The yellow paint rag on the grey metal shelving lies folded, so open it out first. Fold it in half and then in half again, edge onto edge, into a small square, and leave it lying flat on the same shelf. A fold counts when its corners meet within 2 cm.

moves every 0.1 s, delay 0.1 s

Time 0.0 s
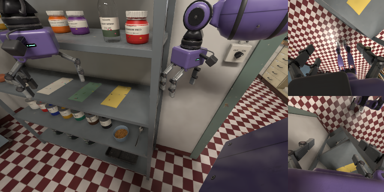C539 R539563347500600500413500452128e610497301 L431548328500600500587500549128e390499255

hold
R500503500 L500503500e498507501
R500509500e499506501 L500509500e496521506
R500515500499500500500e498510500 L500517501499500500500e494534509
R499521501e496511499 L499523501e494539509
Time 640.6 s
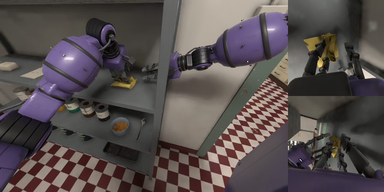C539 R505560378417541538540591490019e605491301 L476564380514584552522446581060e429555287

R497501494499496500500
R494502487497492501497
R492504481495489501500e484488505
R490504478494486501495
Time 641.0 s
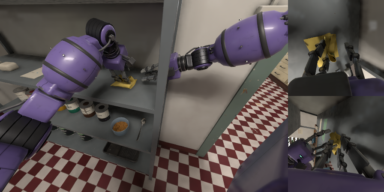C539 R503561373413541528540591491017e601488303 L476565380514584552522446581060e429555287

R489504477494484501500
R489505476494484501500
R489505476494485501500
R488504477494487501500
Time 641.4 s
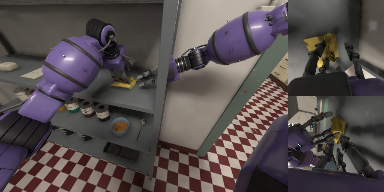C539 R498563363409541503541591492014e594487307 L476565381514584552522446581060e429555286

R482506480496491500500
R475507484498496500497e488502509
R470506492e484502510
R470505500e481503512
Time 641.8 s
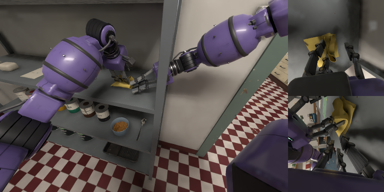C539 R487566356409541493541591492014e588488311 L476564381513584552522446581060e429555287

R479507504e484504511
R488508503
R496507502
R499505502 L500500500
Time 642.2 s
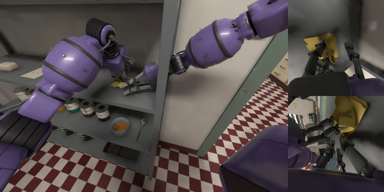C539 R481569357409541493541591492011e583490315 L476565381514584552522446581060e429555287

R500504501
hold
L500497501501500499500
R500501500 L500494501502500499497e501503500
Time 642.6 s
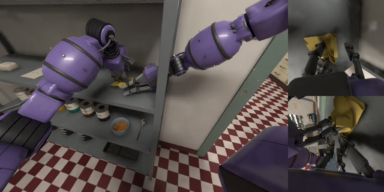C539 R481570357409541494541591492010e583490315 L476564381514584553522445581060e429555286

L501493502503500499500
L502494505504500499496
L501496507505500499500
L502500507505500499500
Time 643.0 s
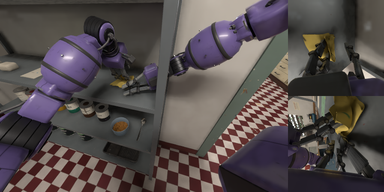C539 R481570357409541494541591492010e583490315 L477561382515580557521441578056e429556286

L502504507504500499500
L502505507504500499496
L501506505505500499500
L501506503505500499500
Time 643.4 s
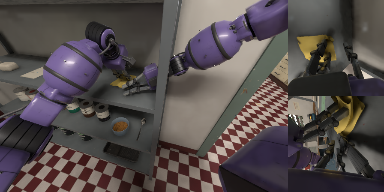C539 R481570357409541494541591492010e583490315 L478563385516576563520435574052e428559285

L501505502504500499500
L501504502
L500503501501500499500
L500503501
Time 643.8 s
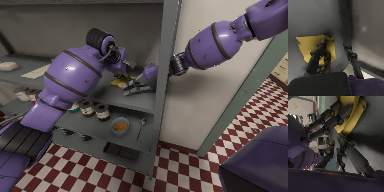C539 R481570357409541494541591492010e583490315 L478564386517573566519432571052e428562284

hold
hold
hold
hold
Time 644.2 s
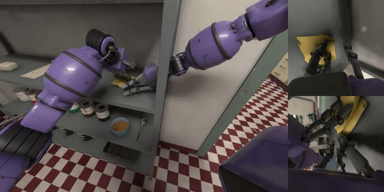C539 R481570357409541494541591492010e583490315 L478564386518573566519432571052e428562284

R500501501
hold
hold
hold
L499495498500501500500
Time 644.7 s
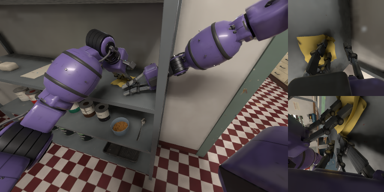C539 R481570357409541494541591492010e583490315 L478564386518573566519432571052e428562284

L496487494501501500494
L492480487502501499500
R500499500 L489478482503502499490
R502493500 L486480479503503499500e483504490
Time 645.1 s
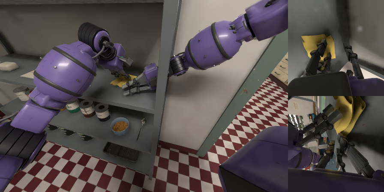C539 R481570357409541494541591492010e583490315 L475557381519571568520430568046e422561282

R505487502500502500500 L485483477503503499492
R511483504501504500500 L484488474503503499500
R518482507502507500500 L483491472503504499495
R523485510504510500500e525494481 L482493472502504499500
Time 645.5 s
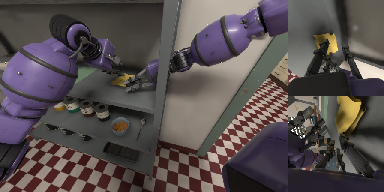C539 R486563359409541501541591491011e590488310 L468551369524567570522426563033e413564275

R524491512505511500500e526497481 L482493474502504499497
R522494511505510499500e523501484 L485494478502504499500
R518497509504509499500e518501487 L488496482
R510498506503505500500 L493498490500501500500
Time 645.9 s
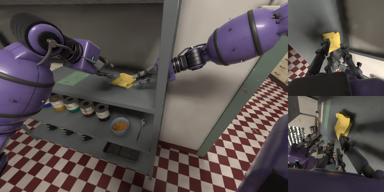C539 R496560364410541518540591491011e600488303 L461548359528565571524424560030e406567268

hold
hold
hold
hold
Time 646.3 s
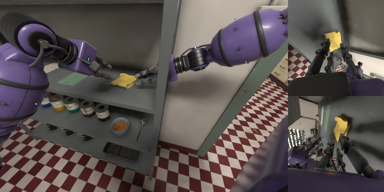C539 R496560364411541519540591492011e601488302 L460549359528565571524424560030e405567268

hold
R501500499
hold
R500499500
hold
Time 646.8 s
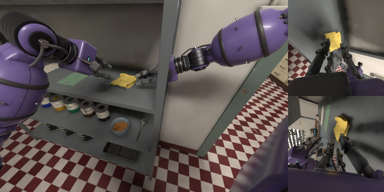C539 R497560364411541519540591492011e601488302 L460549359528565571524424560030e405567268

hold
hold
R495504498498499500504 L504503509500501500500
R491508496497498500507 L509507519499502501500e512499511
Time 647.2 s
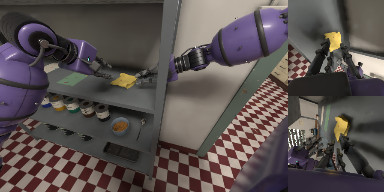C539 R496560364410541518540591491011e600488303 L461549360529565571525424560030e406567269

R491509496496497501500 L511509524498502501500
R491508496496497501509 L511509524498502501497
R490508496496497500500 L510508523498502501500
R490508495496497500500 L510509523498502501500
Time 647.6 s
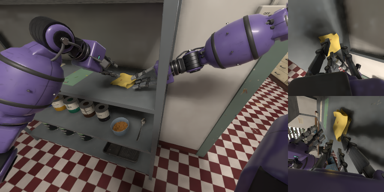C539 R491564362409541511540591487022e597490307 L466553371530568567528426562030e412565274

R490508497497498501500 L510509524499502501500
R489507499 L511509524499502501500
R488507501 L511510522498501500500
R488506502 L510511520498501500500
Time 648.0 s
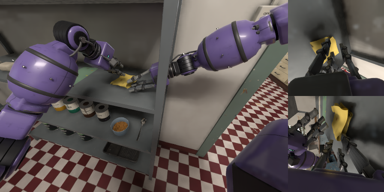C539 R486567361409540508539591486022e594493311 L470557381531570564530429563027e419561280

R491506502 L510511518
R494507501 L508511515500500501500e514501507
R497505500 L505506508
R499502500 L501502503
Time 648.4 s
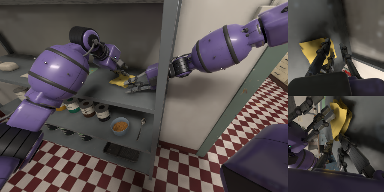C539 R483569362409540509539591486020e592494313 L474561387531571563532430564027e424561283

hold
hold
L500503500
L500506500
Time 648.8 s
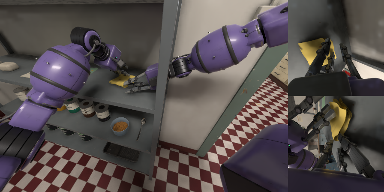C539 R483569362409540509539591486020e592494313 L474561388531571563532429563027e424561283

L500507500
L500507500
L500507501
L500507501
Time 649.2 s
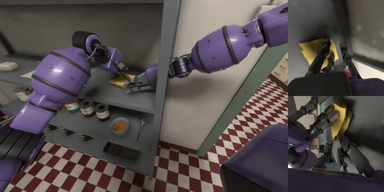C539 R483569362409540509539591486020e592494313 L474564388531571563532429563027e424563282

L501507501500501500500
L503506501500503500500
L504505500499505500500
L505506500499506500500
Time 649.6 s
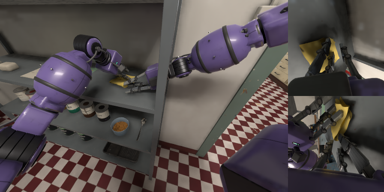C539 R483569362409540509539591486020e592495313 L475566388534571562534430562026e424563282

L506506500500507500500
L506505499500508500500
hold
hold
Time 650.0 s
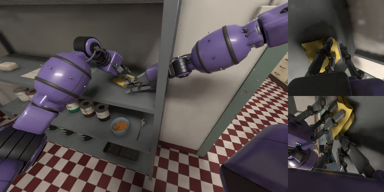C539 R483569362409540509539591486020e592495313 L477568387539571559540429559025e424563282

L501502500
hold
R501500501 L500501501
R506495502500501499500 L500495501
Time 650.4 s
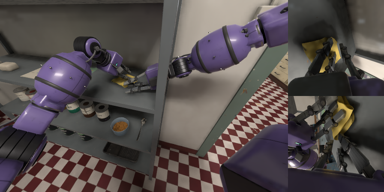C539 R484569362409540509539591486020e592494313 L477567387539571559540429559025e424563282

R512490503501503499500 L500488501
R515488506503506500500 L498483501
R515489511505507500500 L496482502
R513491514506508499500 L495484504
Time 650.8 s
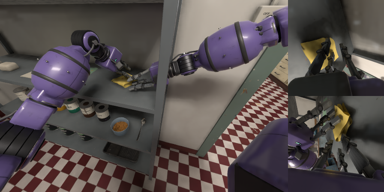C539 R490565365410541518539591487022e600495308 L476561388539571559540430559027e424558284

R512492516505509498500 L494485505
R511494517504510498500 L493484505
R511496518503510499500 L494486504
R511498519502510499500 L497492502
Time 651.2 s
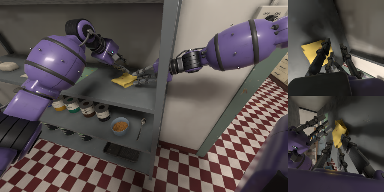C539 R495562372415541533539591487022e605497305 L473555390539571559540430559027e424553285

R512497520503510499500 L499498501
R512497519503511499500
R511497518502511499500
R509498517502509499500
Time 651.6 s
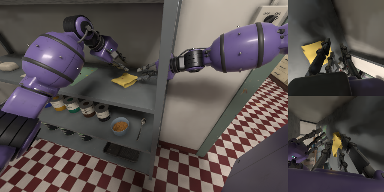C539 R500561381422541548538591484022e610503304 L473554390539571559540430559027e424552285

R508498515502508499500
R504499510
hold
hold
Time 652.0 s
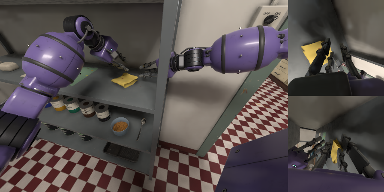C539 R502560385426541553538591483022e611506305 L473554390539571559540430559027e424552285

hold
R497500493498497501500 L497502496500501500500e499506498
R494499487497494502500 L494505492500502500500
R491498485496492502500e483469498 L493506491500503500500
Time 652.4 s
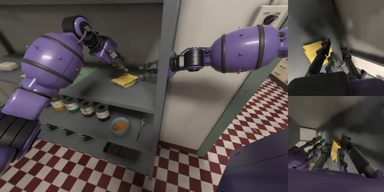C539 R501560382423541549537591482022e610503304 L472555388540571558541430558027e423555284

R487497481495489502500 L491506490500503500500
R483498477494487503500 L490507488500503500500
R483499476493487503500 L489509487500503500500
R485500478494487503500 L491509487499503500500
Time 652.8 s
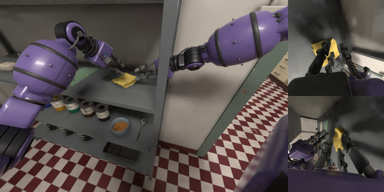C539 R495560373414541531537591481022e598488305 L468558384542571556543429556027e419559281

R483500481496487502500 L493512489499503500500
R479501485497488501500 L494513492
R476502489499488500500 L494516495500501499500
R476504491500489500500e480502513 L496517497
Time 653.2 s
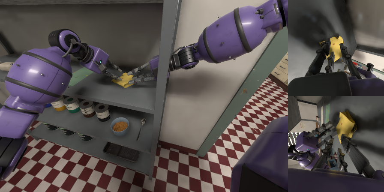C539 R485560366409540513538591484022e588485309 L465564380544571555545429555027e415563277

R479506494500491500500e487509513 L498517498
R484507497500494500500e491511512 L500513499
R491504499500497500500e495507507 L500509499
hold
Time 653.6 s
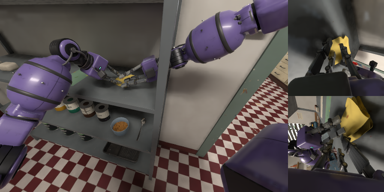C539 R478562364409541503540591488022e584488314 L464568379545570555544429555025e414567275

L501504501
hold
hold
hold
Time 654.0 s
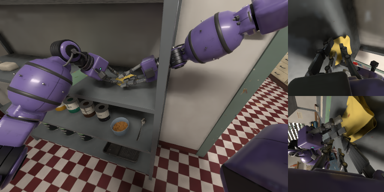C539 R478562364409541504540591488022e584488314 L464569379545571555545429555025e414567275

R500501501
hold
hold
hold
R498502502
